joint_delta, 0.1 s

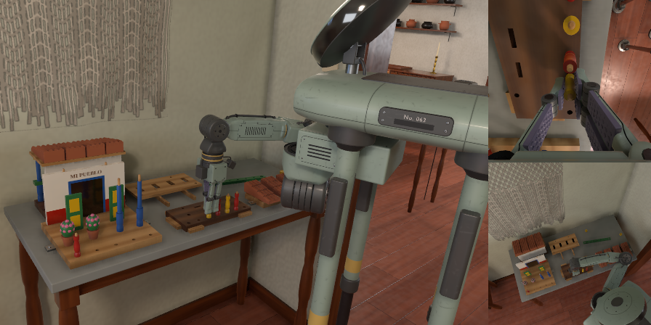R joints 77 97 -75 138 106 -95 -7, 536 -34 38, 1 1 -100, -94 34 0, 12. Torso joints 552. Base. Camera -108 941 590, 45 -83 -33, -86 -50 7

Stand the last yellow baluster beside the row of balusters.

R500500499500499501500510
